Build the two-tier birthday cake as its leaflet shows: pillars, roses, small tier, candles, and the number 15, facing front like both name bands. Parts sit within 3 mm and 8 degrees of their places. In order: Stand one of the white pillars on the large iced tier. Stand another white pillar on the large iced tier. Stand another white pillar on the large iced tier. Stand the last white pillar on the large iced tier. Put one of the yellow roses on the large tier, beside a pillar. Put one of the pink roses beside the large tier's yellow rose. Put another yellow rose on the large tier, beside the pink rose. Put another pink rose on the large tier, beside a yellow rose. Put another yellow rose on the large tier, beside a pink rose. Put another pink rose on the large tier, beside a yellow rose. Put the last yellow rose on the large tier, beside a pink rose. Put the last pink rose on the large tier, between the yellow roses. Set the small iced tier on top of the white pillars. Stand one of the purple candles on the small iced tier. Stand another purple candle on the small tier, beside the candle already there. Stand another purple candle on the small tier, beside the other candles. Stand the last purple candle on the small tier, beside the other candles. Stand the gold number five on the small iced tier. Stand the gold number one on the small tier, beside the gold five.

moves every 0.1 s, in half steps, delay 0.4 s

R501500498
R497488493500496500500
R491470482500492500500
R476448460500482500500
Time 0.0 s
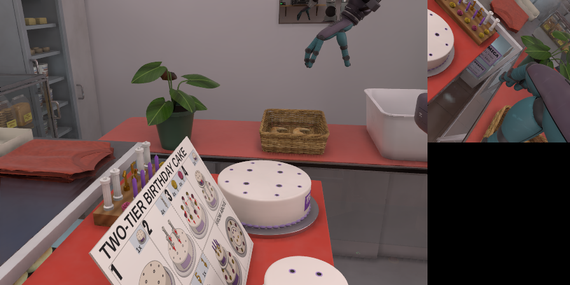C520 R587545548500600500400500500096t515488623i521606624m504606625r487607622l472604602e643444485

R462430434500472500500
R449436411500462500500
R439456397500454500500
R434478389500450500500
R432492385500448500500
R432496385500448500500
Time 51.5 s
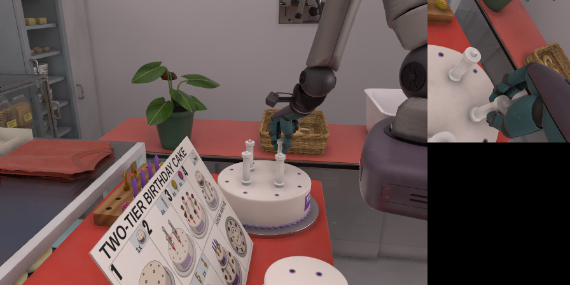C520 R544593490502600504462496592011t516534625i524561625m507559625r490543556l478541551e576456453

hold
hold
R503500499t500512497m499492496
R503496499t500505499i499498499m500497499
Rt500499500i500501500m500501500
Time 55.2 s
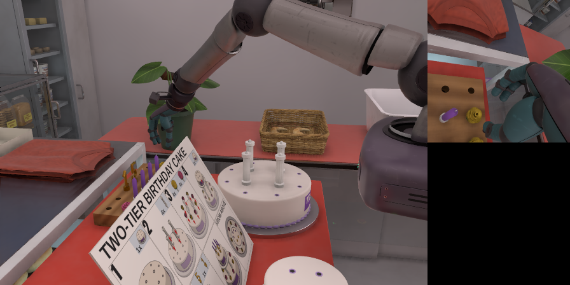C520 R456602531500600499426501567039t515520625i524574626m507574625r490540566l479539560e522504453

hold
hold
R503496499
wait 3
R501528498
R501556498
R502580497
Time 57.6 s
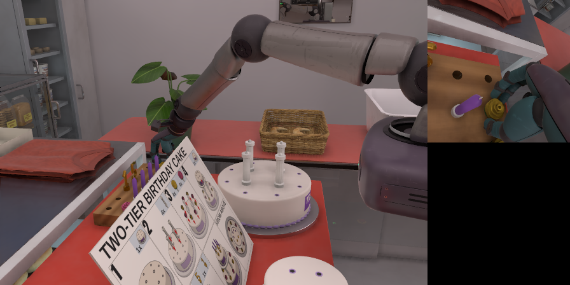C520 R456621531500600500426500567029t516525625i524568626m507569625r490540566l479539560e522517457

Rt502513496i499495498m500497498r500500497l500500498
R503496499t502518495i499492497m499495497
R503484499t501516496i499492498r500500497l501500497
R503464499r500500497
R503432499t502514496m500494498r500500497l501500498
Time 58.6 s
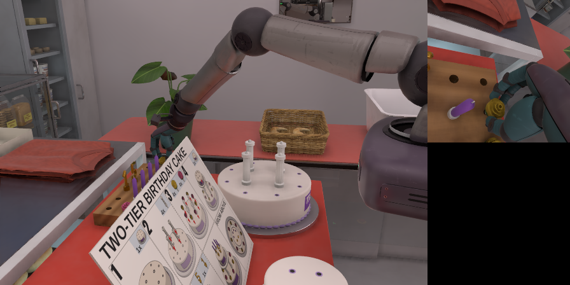C520 R456615531500600500426500568023t515528624i524565626m506567625r490540561l479539556e522514457

R612482428
R619494423
R620498421498500499500r499501499l500501499
R618498420
R618498420
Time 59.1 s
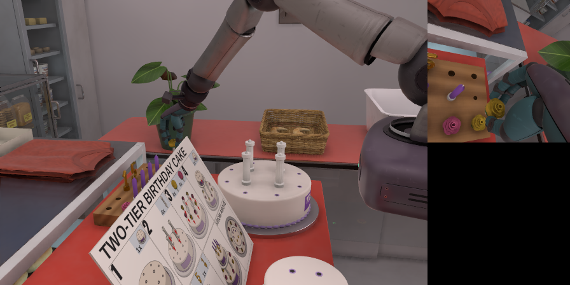C520 R468599524499600500426499568023t515528624i524565626m506567625r490540558l479540553e528491453

R615498420t501514497r500501499l500501499
R613496424
R605496428500500500500
R584498443
R558502459
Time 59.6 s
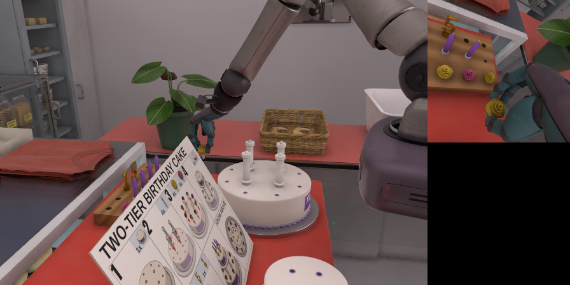C520 R492599509500600500427500568023t515528624i524565626m506567625r490541557l478541552e554475465

hold
R515502488
hold
hold
hold
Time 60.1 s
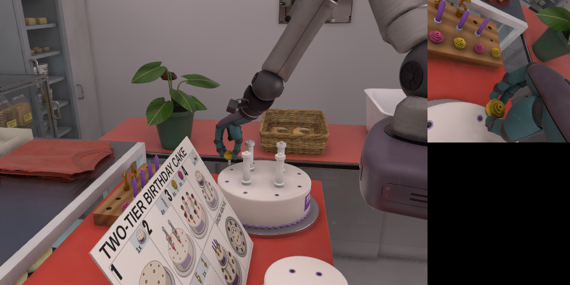C520 R509599497500600500427500568023t515528624i524565626m506567625r490542556l478542551e575471471

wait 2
R499502497
R499508494
R499512494
R501512496
R501512498
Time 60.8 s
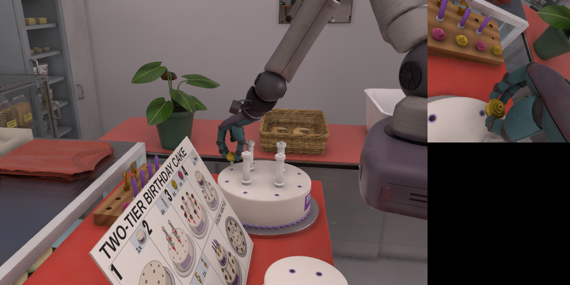C520 R510599496500600500427500568023t515528624i524565626m506567625r490542556l478542551e576471471

R501512498
R501512498
R501512498
R501512498
R501512498
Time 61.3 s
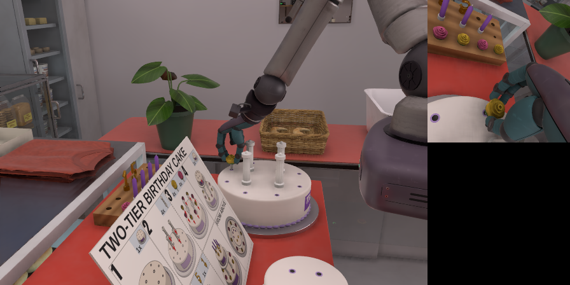C520 R510602496500600500427500568023t515528624i524565626m506567625r490542556l478542551e576473473

R501512498
R501512498t502514496i498491497r500501500
R502514497
R503512499e504516512
R503510499e505514511
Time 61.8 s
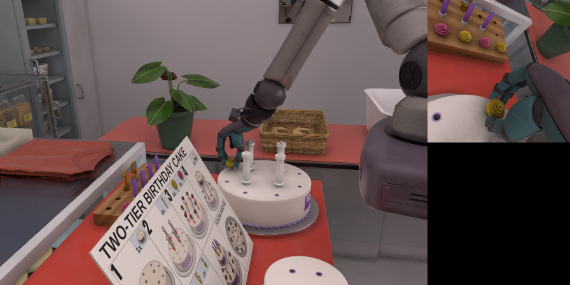C520 R510604496500600500427500568023t515528624i524565626m506567625r490542556l478542551e575476475

Re504510508
hold
hold
Rt502514496i499492498
R501498498t501507498i499496499m500497499
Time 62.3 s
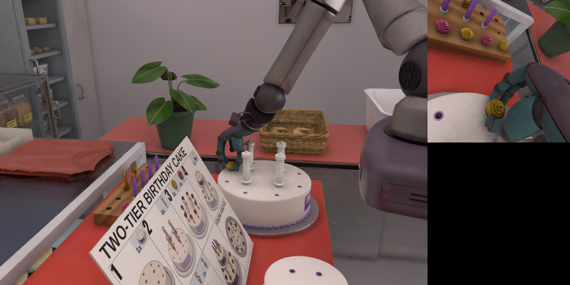C520 R510607496500600500427500568023t515528624i524565625m506566625r490543556l478542551e576478477

R501496498t500499500i500501500m500501500
R501494498t500498500i500502500m500502500
R499490497t500496500i500504500m500504500
R491476496500502500500t500492500i500508500m500508500r500499502l500499502
R473462494t500494500m500506500r500499504l500499503
R440466489500506500500i500504500m500503500l501498506
R406478486500508500500r500499506l501499503
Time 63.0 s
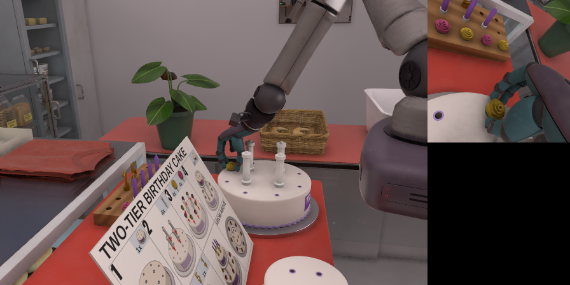C520 R510607496500600500427500568026t515526624i524566625m506568625r490543556l478542551e576479477

R381490481500510500500l501498503e381498445
R367494479500512500500r500499505l501499503e372508436
R364496477500512500500r500500502e373516430
R362496476502512501500r500500502l500500502e378524426
R364496477502512501500e394532435
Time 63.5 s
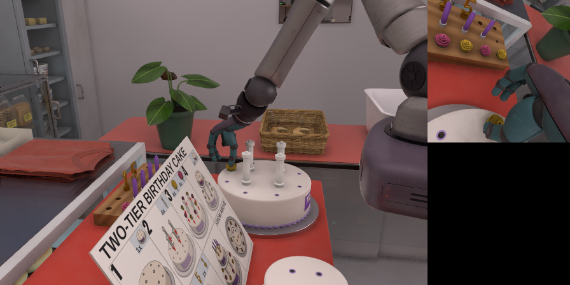C520 R502602495500600500429500570040t515519624i524574625m506574625r490541561l478540556e568474471

R370496479502512501500e416540454
R398500483500510500500e440540475
R430502487
R462502492500504500500
R483500496
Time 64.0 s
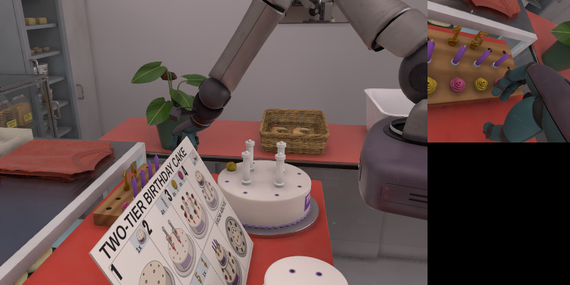C520 R478602492500600499434500575040t515519624i524574625m506574625r490541566l479539559e544477458

hold
hold
hold
R503528499
R503556502
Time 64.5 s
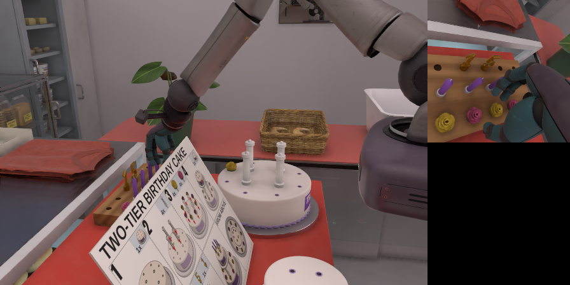C520 R461602489500600500438501578040t515519624i524574625m506574625r490541566l479539559e536482455

R503578499
R502582501
R503574499
R503560499
R503540499
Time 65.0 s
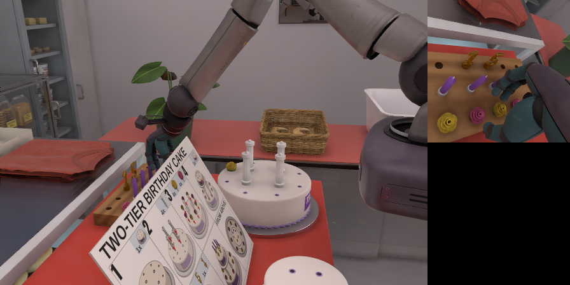C520 R460607489500600500438500579040t515519624i524574625m506574625r490541566l479539559e534485455

R503524499
R503512499
hold
hold
Rt500505500i500495500m500496500
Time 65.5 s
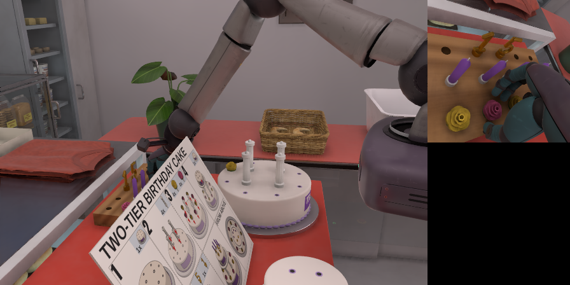C520 R460620489500600500438500579040t515519624i524574625m506574625r490541566l479539559e528495456

hold
Rt500505500i500495500m500496500
Rt500504500i500494500m500496500
Rt500504500i500495500m500496500
Rt500504500i500494500m500496500
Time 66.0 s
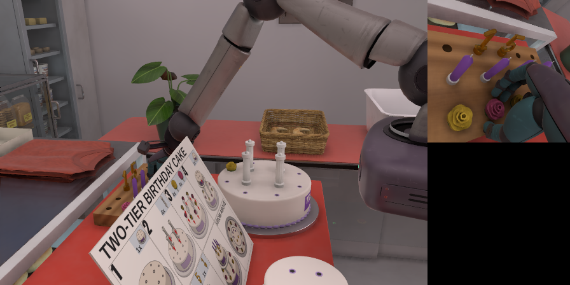C520 R460621489500600500438500579035t515521624i524571626m506572625r490541566l479539559e528496456

R503496499t500500499i500499500m500496501
R503486499m500496500
R503468499t501504499i500497499m500500499
R503438499t501510499i499494499m500499499r500500498l500500499
R508410498t501513497i499493498m500497498r500500497l501500497
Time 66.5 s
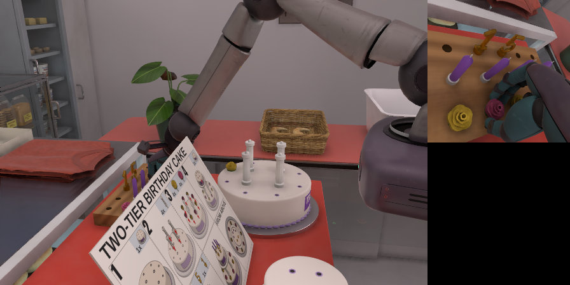C520 R460621489500600500438500579025t515526625i524565626m506567625r490541566l479539559e528496456

R525396495t501512498
R548398489i499493498m500495499r500500497l501501497
R578424480500498500500i499492498m500495499r500500497
R604452473t502512497m500495498r500500497l500500498e560426489
R621478470t502514497i498491498m500494498r500500497l500500498e564442504
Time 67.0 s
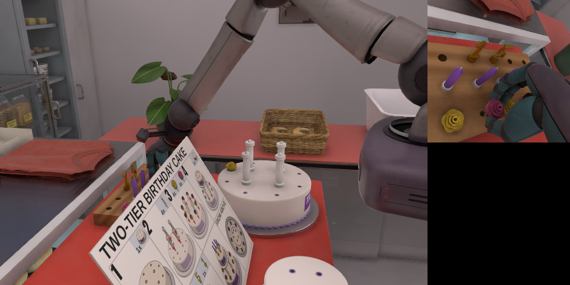C520 R461611489500600500438500579023t515527624i524564626m506566625r490541564l479539557e530490455

R628492467t502515496l500500498
R630498466i498491497r500501497l500501498
R630500466l500501498
R623500466500498500500
R612500469r499501498l500501499
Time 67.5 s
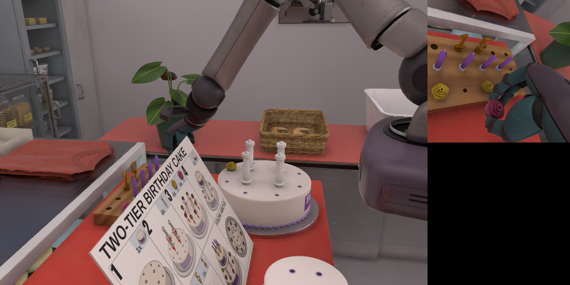C520 R478599485500600500438500578022t515527625i524564626m506565625r490540560l479540554e542474452

R583502476e553490525
R553502485e534496520
Re517500514
hold
hold
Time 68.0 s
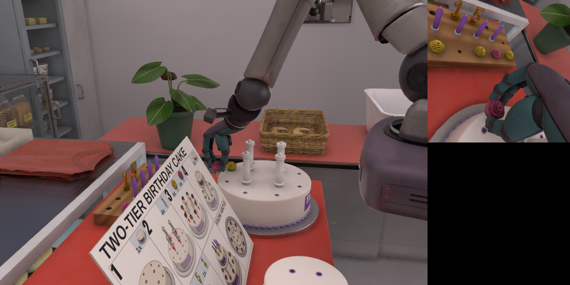C520 R502599478500600501437499578022t515527624i524564626m506565625r490542556l478541551e556467457

R503500499
hold
hold
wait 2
R501504498
R499508497
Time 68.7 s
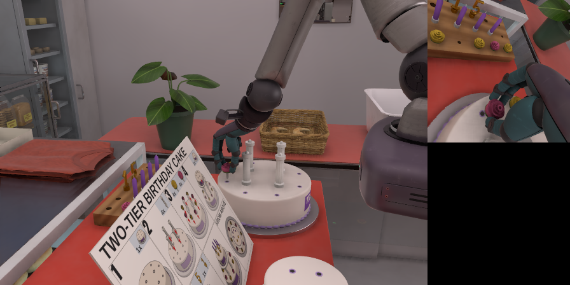C520 R506599477500600500437500578022t515527624i524564626m506565625r490542556l478541551e561467460

R499512497
R501512498
R501512498
R503512499
R503512499
R503512499
R501512498
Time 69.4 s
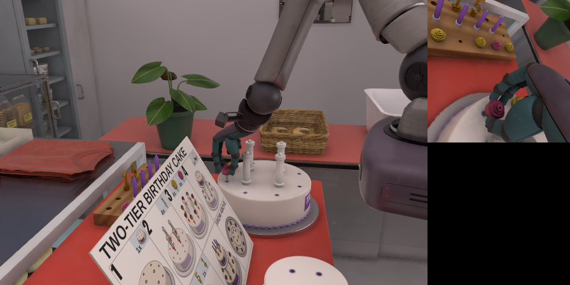C520 R506601477500600500437500578022t515527624i524564626m506565625r490542556l478541551e560468461

R501514498
R501514498
R503514499
R503512499
R503512499
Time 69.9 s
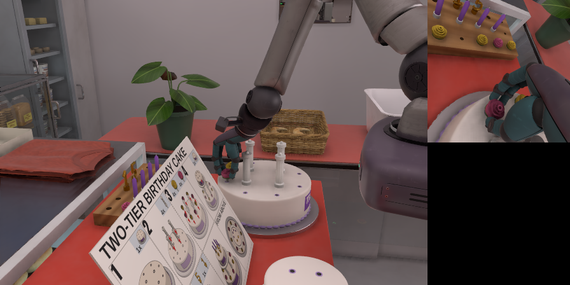C520 R506604477500600500437500578022t515527624i524564626m506565625r490542556l478541551e559471463

hold
hold
hold
R501498498t502512497i499493498m500495498r500501500
R501496498t501504499i500497499m500498499
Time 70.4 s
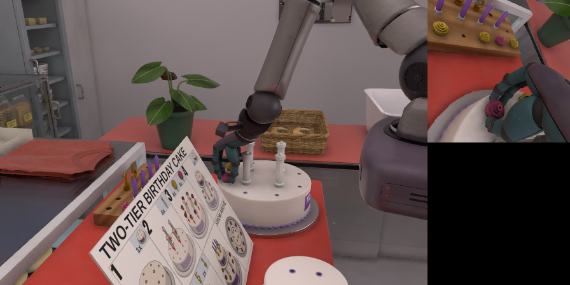C520 R506607477500600500437500578022t515527624i524564626m506565625r490542556l478541551e558473465

Rt500499500i500501500m500501500r500499500
R503490499t500497500i500503500m500503500r500499500
R502470501t500496500i499505500m500505500
R498452506500498500500t500492500i499510500m500509500r500499502l500499503
R485450523500492500500t500495500i500508500m500506500r500499506
R469464547500486500500i500504500r500500505l501497504
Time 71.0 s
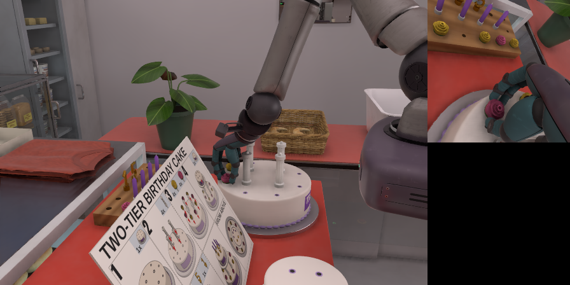C520 R506607477500600500437500578024t515526625i524564626m506565625r490543556l478541551e558473465

R449480574499478502500r500500503l501499505
R435490594499472502500r500500502
R428496606500470500500t501501500r500500502
R424496611500468500500r500500502l500500502
R423498612500468500500r500500502
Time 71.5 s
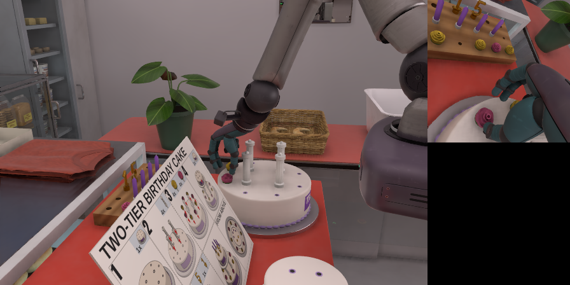C520 R505601479500600500435500576040t514519625i524574626m506574625r490540560l478540554e560468461

R423498612500466500500r500500502
R423498612502466501500
R424498611501466503500
R426498607501468503500e466582537
R432500599502472501500e463586533
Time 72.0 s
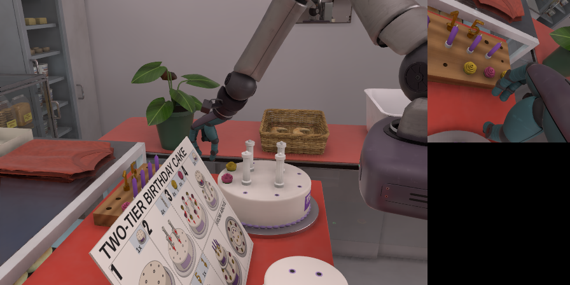C520 R489599500500600499421501561040t515520625i524574626m506574625r490541564l478539559e556473465

R447510576502478501500e468578527
R465518549502486501500
R483518525
hold
hold
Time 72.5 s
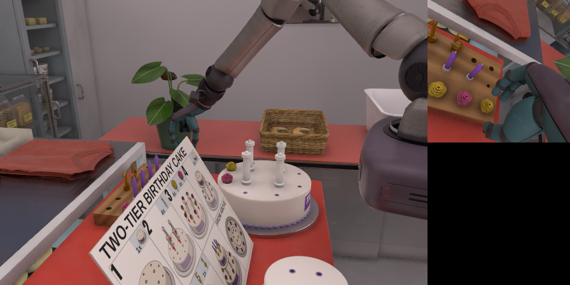C520 R474599522500600499409501541040t515520625i524574626m506574625r490541566l478539560e550488472

R501500498
hold
R502498497500498500500
R501498498
hold
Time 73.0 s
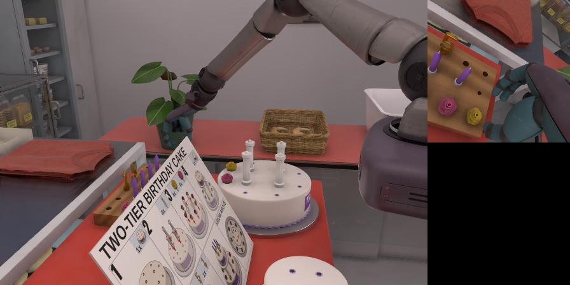C520 R469602529500600499407500536040t515520625i524574626m506574625r490541566l478539560e547496474

hold
R501526498
R501554498
R502576497500502500500
R501582498
R501572498
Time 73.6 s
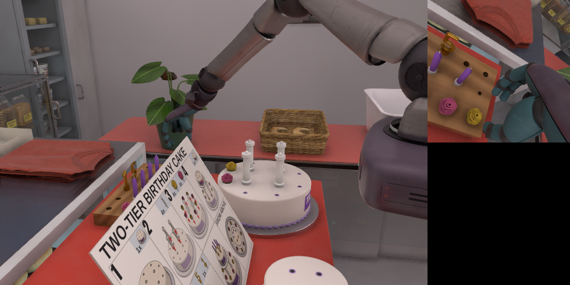C520 R469602529500600499406500535040t515520625i524574626m506574625r490541566l478539560e547496475

R501558498502500501500
R503538499
R503524499
hold
R501504498
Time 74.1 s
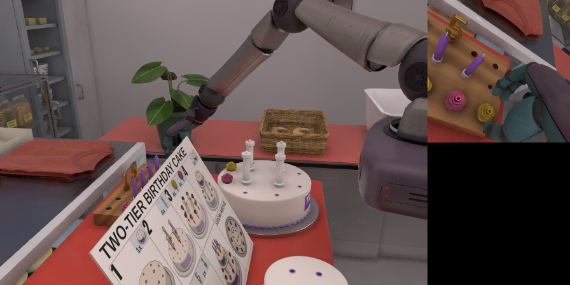C520 R469615528500600499406501535040t515520625i524574626m506574625r490541566l478539560e546505478

hold
Rt500505500i500494500m500495500
hold
Rt500505500i500494500m500495500
Rt500505500i500494500m500495500
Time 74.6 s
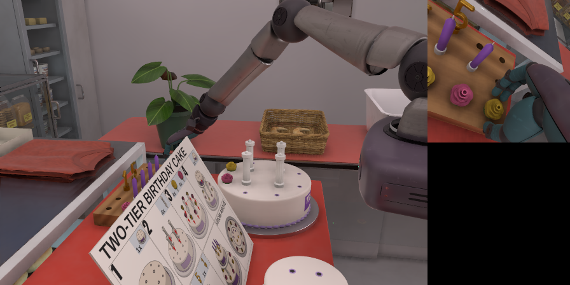C520 R469621529500600500406500535040t515520625i524574626m506574625r490541566l478539560e546510479

Rt500505500i500494500m500495500
Rt500502500m500495500
R501496498i500497499m500499500
R502484497t500508498i499495498m500498499
R502466497t501514496i499494498m500496498r500500497l501500497
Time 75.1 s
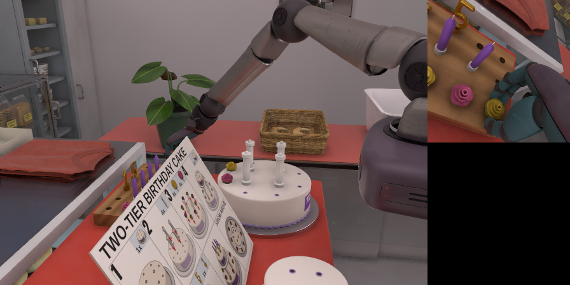C520 R469621529500600500406500535026t515526625i524566626m506567625r490541566l478539560e546510479

R502432497t502517496i499492498m500494498
R506404494500498500500r500500497
R514386478500492500500t502515496i499491498r500500497l501500497
R529380459500484500500m499494497
R543384439500476500500i498491497r500500497
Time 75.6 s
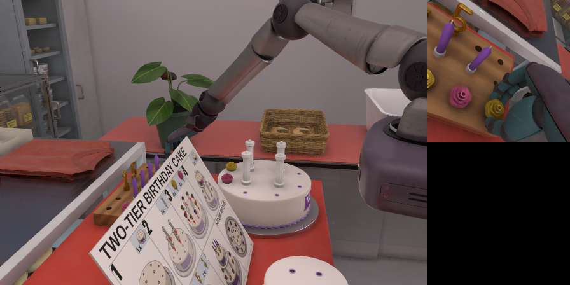C520 R469618529500600500406500535023t515527624i524565626m506565625r490541564l479539558e546508479

R554390426498468499500r500501497l500500498
R561396416498464499500
R565404409498462499500
R571422401500458500500r500501498l500501498e578420470
R575446394500454500500
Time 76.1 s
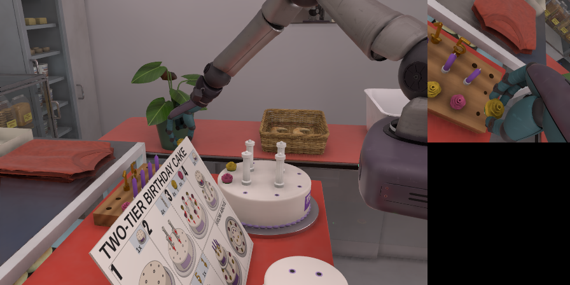C520 R474596522500600500404499527022t515528624i524565626m506565625r490540560l479539554e553490475

R579468389498452499500
R581484386498452499500m500495499r499501499l500501499
R582494384498452499500
R582498384497452501500
R582500384497450501500
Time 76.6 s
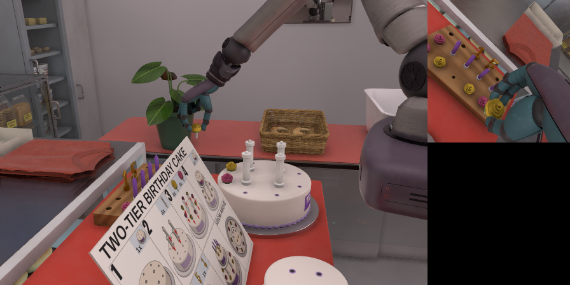C520 R487580504500600501400500500022t515528624i524565626m506565624r490542557l479540552e569472470

R582504384498450499500
R581516386500452500500
R577534391500454500500
R566558407498462499500
R549576429498470499500
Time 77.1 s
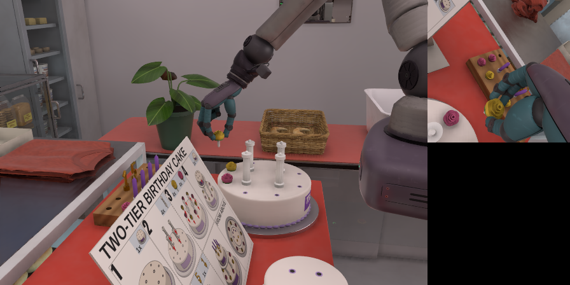C520 R503579481500600500406500467022t515528624i524565626m506565625r490543556l478541551e583465467

R532586456
R515584477499490502500
R507564490
R503540495500498500500
hold
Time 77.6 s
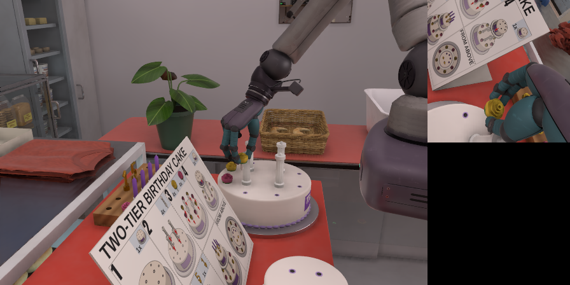C520 R516589463500600500418500443022t515528624i524565626m506565625r490543556l478541551e590467469

hold
hold
R501500498
hold
hold
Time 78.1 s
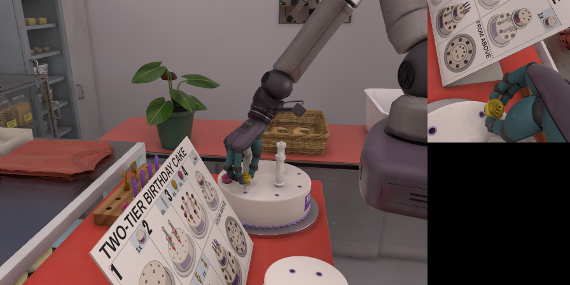C520 R517599461500600500420500441022t515528624i524565626m506565625r490543556l478541551e588476477

hold
hold
hold
hold
R502500497
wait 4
R502502501
R503508502
R503512502
R502512501
R503512499
R501512498
